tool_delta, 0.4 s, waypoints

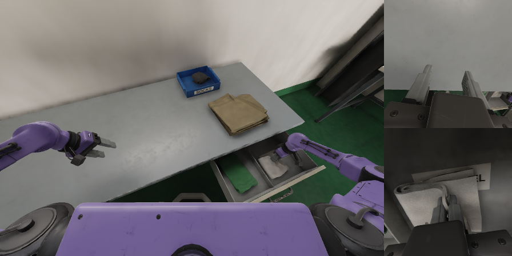R 524 794 276, -10 99 -10, 92 14 37, 8. L -363 509 217, 32 93 20, 78 -37 50, 55. Base. Head 0 57. Camera 1454, 0 84 54, 100 0 0

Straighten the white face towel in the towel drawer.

R499501496497500499499 L500501500499501500500 B500500500
